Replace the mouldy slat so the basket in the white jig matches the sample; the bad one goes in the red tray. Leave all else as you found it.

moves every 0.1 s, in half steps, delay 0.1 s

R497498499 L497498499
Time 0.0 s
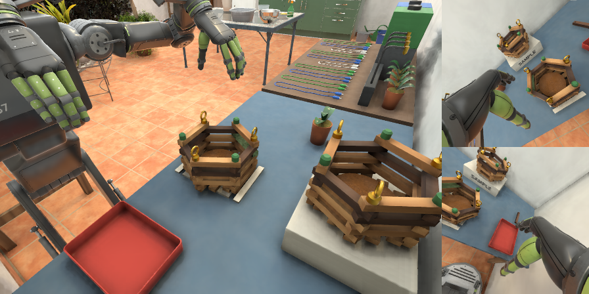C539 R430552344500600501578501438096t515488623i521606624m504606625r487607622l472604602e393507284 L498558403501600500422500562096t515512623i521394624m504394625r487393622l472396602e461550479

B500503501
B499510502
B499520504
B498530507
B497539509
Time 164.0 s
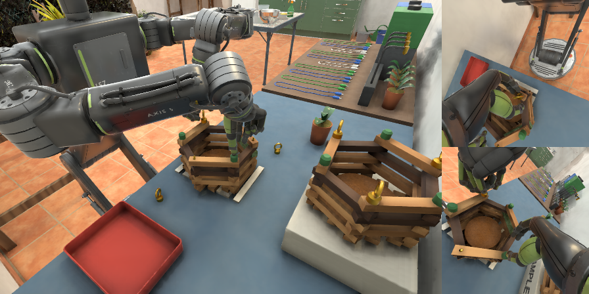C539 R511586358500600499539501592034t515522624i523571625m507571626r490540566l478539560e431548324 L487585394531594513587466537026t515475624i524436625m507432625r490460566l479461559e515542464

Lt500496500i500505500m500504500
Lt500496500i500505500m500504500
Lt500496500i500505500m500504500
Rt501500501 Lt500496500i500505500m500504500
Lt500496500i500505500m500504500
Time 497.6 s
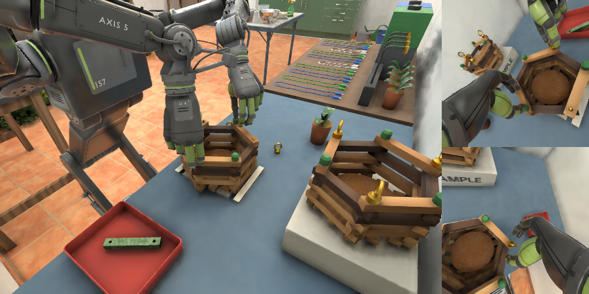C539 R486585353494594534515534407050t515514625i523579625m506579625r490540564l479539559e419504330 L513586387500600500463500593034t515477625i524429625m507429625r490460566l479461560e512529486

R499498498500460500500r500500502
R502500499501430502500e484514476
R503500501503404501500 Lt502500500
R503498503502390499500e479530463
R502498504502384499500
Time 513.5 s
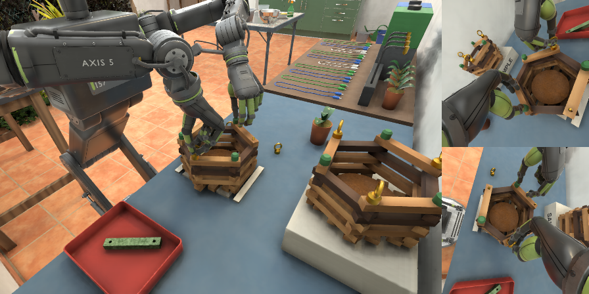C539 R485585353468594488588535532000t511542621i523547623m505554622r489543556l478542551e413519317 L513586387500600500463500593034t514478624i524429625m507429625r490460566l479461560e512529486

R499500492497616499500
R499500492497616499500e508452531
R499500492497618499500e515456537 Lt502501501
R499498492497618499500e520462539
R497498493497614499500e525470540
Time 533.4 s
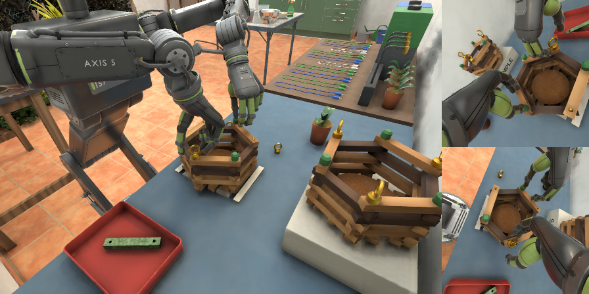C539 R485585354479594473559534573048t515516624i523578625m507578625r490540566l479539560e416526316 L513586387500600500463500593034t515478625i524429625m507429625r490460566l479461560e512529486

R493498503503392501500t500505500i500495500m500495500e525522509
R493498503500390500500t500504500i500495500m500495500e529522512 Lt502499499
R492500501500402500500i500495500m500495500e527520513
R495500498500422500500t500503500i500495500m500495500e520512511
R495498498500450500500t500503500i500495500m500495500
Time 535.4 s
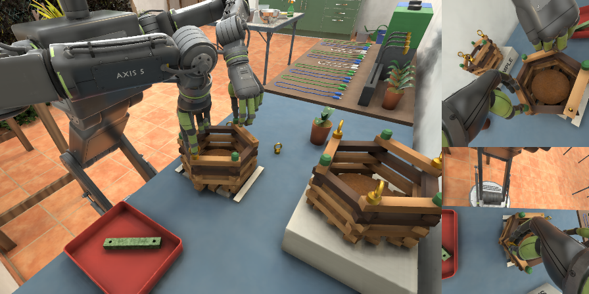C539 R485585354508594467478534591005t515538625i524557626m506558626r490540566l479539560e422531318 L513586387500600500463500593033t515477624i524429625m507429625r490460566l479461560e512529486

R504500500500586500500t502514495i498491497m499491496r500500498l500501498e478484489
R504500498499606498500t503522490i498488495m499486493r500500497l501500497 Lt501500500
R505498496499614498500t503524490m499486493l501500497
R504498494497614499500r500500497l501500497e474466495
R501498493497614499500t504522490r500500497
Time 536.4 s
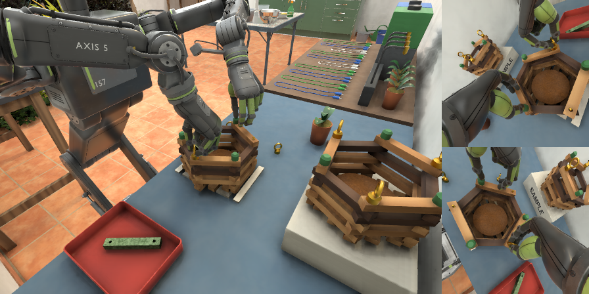C539 R486586353467594509592534478000t516539624i524553624m507557625r490540559l479540553e413512320 L513586387500600500463500593034t515477625i524429625m507429625r490460566l479461560e512529486

R492498490496616502500e518458538
R493498492498612501500t503523490r499501499l500501499e519466537
R491498493501592502500e520476533
R491498495501566502500
R494498496499536503500i498492497r500501499l500501499
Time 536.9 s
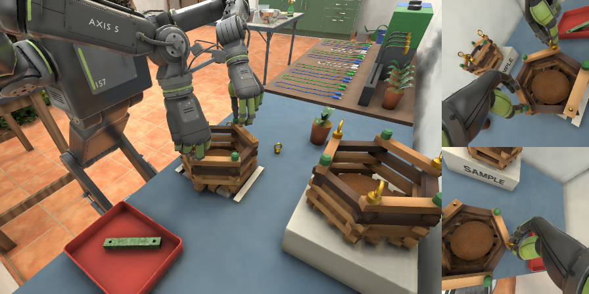C539 R485586353486594531539534414000t515539624i523552624m507557625r490541557l478541552e416504329 L514586387500600500463500593033t516477625i524429625m507429625r490460566l479461560e512529486

Lt500501500
hold
R497498499503500501500
hold
Rt504524489i498494498m498486493r500501499 Lt500501500
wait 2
Rt503517493i499496498m499490495 L499492503
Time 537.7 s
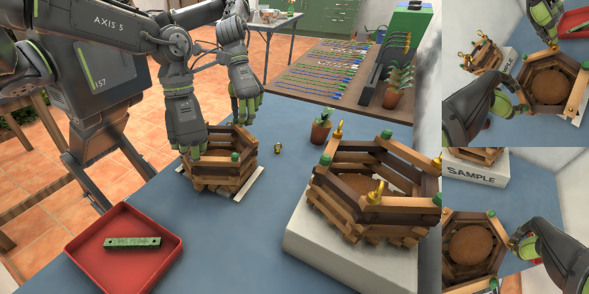C539 R485586353488594531534533412000t515539624i522551624m506557625r490543556l478542551e417503330 L513586387500600500463500593034t515477624i524429625m507429625r490460566l479461560e512529485

Rt501505499i500499500m500497499 L506474504
Rt500499500i500501500m501501500 L538472508497506499500
R496492502t500497500i500503500m501503500 L570488517499512498500
R499476503t500496500i500507500m500505500r500499501 L590504524500514500500
R498462505500498500500t501484500i501519500m500515499r500500503l500499501 L594520525498516501500e504528509
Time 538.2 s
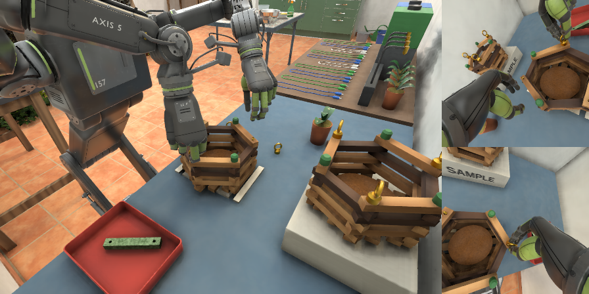C539 R485584353487594531534534412008t515535624i523555625m507561626r490543556l478542551e416503329 L527583391500600501470499595034t515478624i524429625m507429625r490460566l479461560e512532489

R494460517494486496500t500487500i501517500m500512499r500499504l501498505 L582550521497516499500e507538501
R488464535486472493500i501511501m500506500r500498507l500498504 L560574515499516498500e509546494
R481478555478458489500t500498500i500503501r500499504l501499506 L539578510499514498500e508542488
R477494570476448484500r500500504 L525568507499510498500e506538489
R477502565476442477500i500499500r500500502l501499504 L510552504
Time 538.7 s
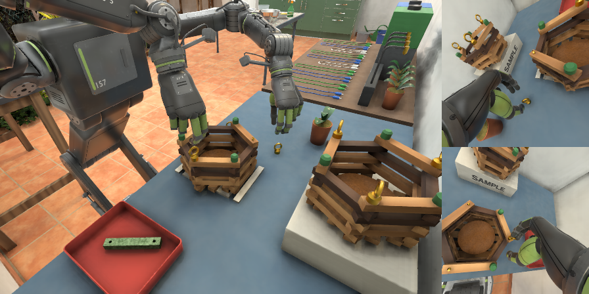C539 R482577364489599513562517423034t515522624i523572626m507572626r490541563l479540558e413495335 L543602395499600500483500598034t515478624i524429625m507429625r490460566l479461560e514542489

R480508551478442477500r500500502l500500502 L502534499
R486520529487460484500r500500502l500500501 L497516497
R493526509494480491500r500499501 L497504497
R497518499r500499501
R499506498
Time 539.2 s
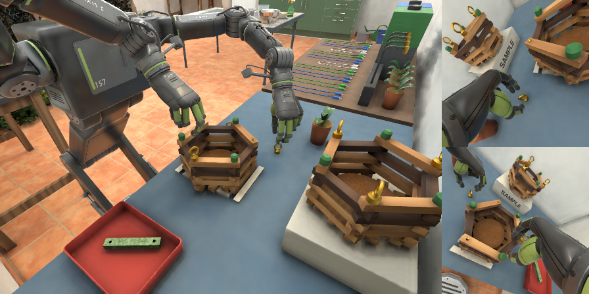C539 R480582370500600499584500445034t515523624i524571626m507572626r490540566l479539560e414494336 L544607395500600500483500599034t515478624i524429625m507429625r490460566l479461560e514545488

Re500498504
hold
hold
hold
hold
hold
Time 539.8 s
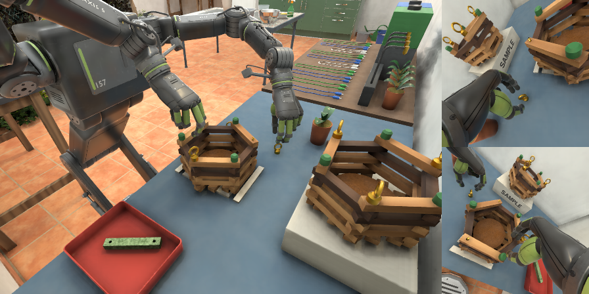C539 R480582370500600499584500445034t515523624i524571626m507572626r490540566l479539560e413494337 L544607395500600500483500599034t515478624i524429625m507429625r490460566l479461560e514545488

hold
hold
L496496500
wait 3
L500514494
L500530489500502500500
L499540492
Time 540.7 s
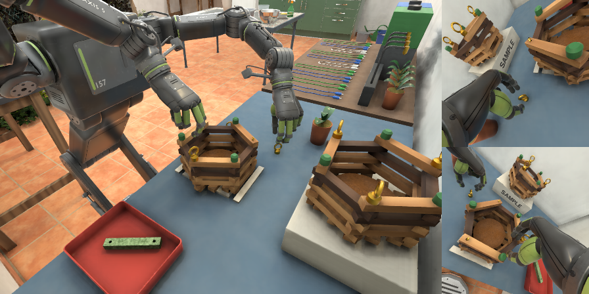C539 R480582370500600499584500445034t515523624i524571626m507572626r490540566l479539560e413494337 L544609394500600500483500599034t515478624i524429625m507429625r490460566l479461560e514547486

L498542496t500495500i500505500m500504500
L497538499
L498530501t499495500i500505500m500504500e501506493
Re499506498 L497516499t499496500i500505500m500505500e501502493
Lt500496500i500505500
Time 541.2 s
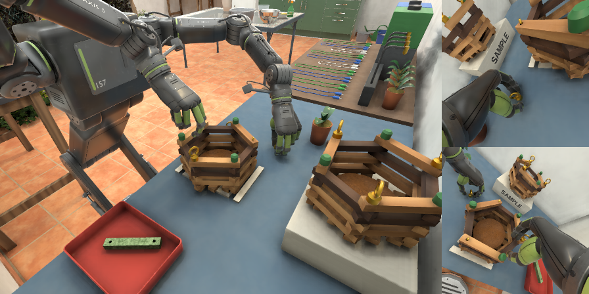C539 R480582370500600499584500445034t515523624i524571626m507572626r490540566l479539560e413494337 L544619393500600500484500599024t515473624i524434625m507433625r490460566l479461560e515550485

Lt500495500i500505500m500505500
Lt500495500i500505500m500505500
Lt500494500i500505500m500505500
Lt500494500i500505500m500505500
Lt500498499i500506500m500502500
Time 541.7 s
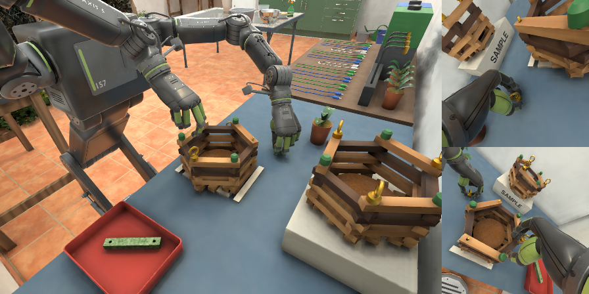C539 R480582370500600499584500445034t515523624i524571626m507572626r490540566l479539560e413494337 L544619393500600500484500599013t515469625i524442626m507440625r490460566l479461560e515550484

Lt500494498i499502499
Lt501489497i499502498m499503498r500500498l500500498
Lt501486496i499502498m499504497r500500497l501500497
L496496502i499504499r500500497
L496480502m500505498r500500497l501499497
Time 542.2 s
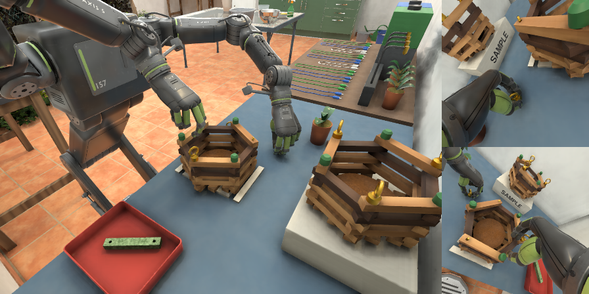C539 R480582370500600499584500445034t515523624i524571626m507572626r490540566l479539560e413494337 L544619393500600500484500599009t515466624i524443625m506441625r490460564l479461557e515550485

L497460499t500491497i499505498r500500497
L497446497r500500497l500500498
L495438498500498500500m500506498r500500497l500500498
L488428492500492500500
L480418482502484499500r500499497l500499498e498448494
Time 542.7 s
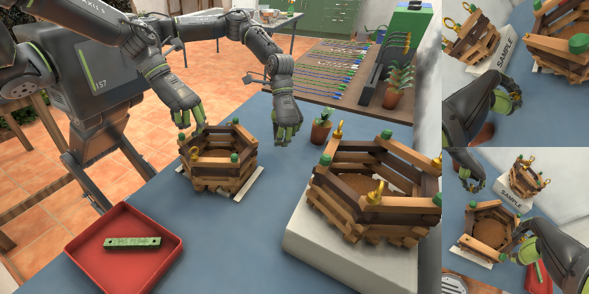C539 R480582370500600499584500445034t515523624i524571626m507572626r490540566l479539560e413494337 L544607393500600500482500598009t515466624i524444625m506441625r490460559l479460554e514544486

L472410474502476499500
L462406466500474500500
L446428451500472500500r499499499l500499499
L431448437502472499500
L430470438502474499500e493456436
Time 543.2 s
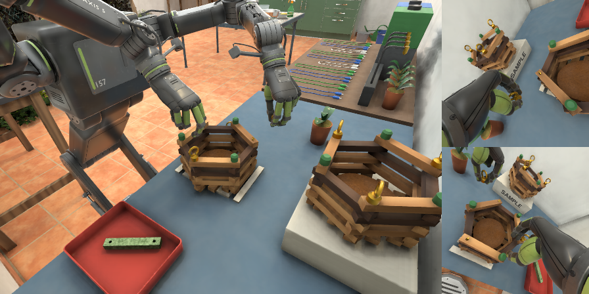C539 R480582370500600499584500445034t515523624i524571626m507572626r490540566l479539560e414494337 L533586383500600500460500592009t515466624i524444625m506441625r490459557l478459552e513529479

L438484443500478500500t499490498r500498499e492466438
L456502462500486500500e496486458
L477514481500494500500e499500477
L491512495
hold
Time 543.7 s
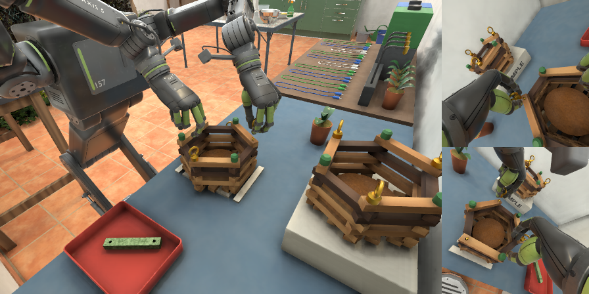C539 R480582370500600499584500445034t515523624i524571626m507572626r490540566l479539560e413494337 L522585372501600500448500585009t515466625i524444625m506441625r490457556l478458551e512525469

hold
hold
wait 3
L497500499
L495504498500498500500
L493508499
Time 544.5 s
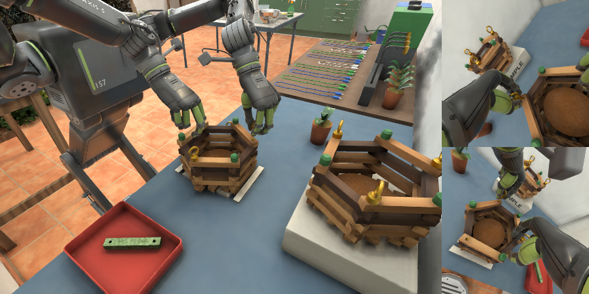C539 R480582370500600499584500445034t515523624i524571626m507572626r490540566l479539560e413494337 L522586372500600500447500585009t515466625i524444625m506441625r490457556l478458551e512525468

L493508499
L495508498
L496508500
L498508501
L498508501
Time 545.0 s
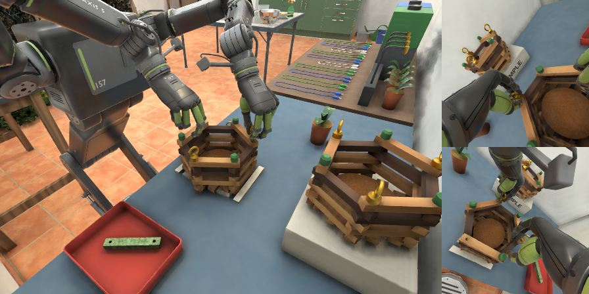C539 R480582370500600499584500445034t515523624i524571626m507572626r490540566l479539560e413494337 L521588371500600500447500585009t515466625i524444625m506441625r490457556l478458551e512527468

L498508501
L498506501
L498498501
hold
hold
